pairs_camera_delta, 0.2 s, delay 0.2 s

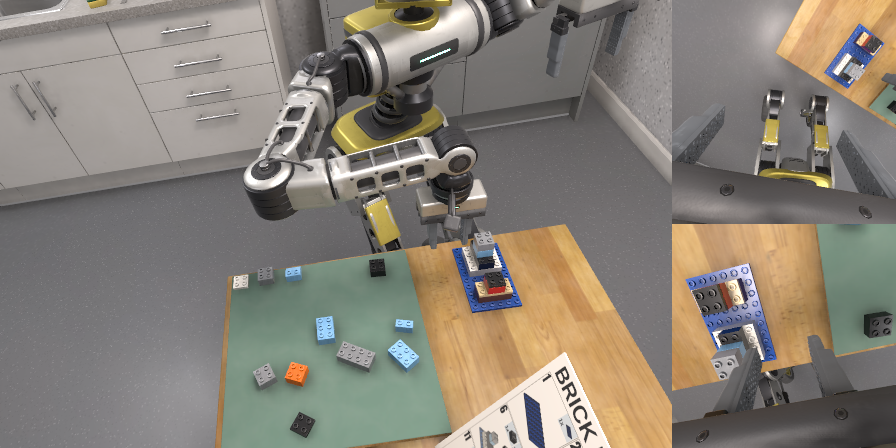R 209 28 902, 13 68 72, -99 15 4, 46. L 406 -273 794, 12 68 72, -91 36 -19, 110. Base. Camera 823, -13 -68 -72

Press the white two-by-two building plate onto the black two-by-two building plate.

R: position x=-96 y=+34 z=-1 rotation rx=+0.0 ry=-0.2 rz=+0.1 | L: position x=+0 y=+0 z=+0 | base forward=+0 left=+0 turn_left=+0.0
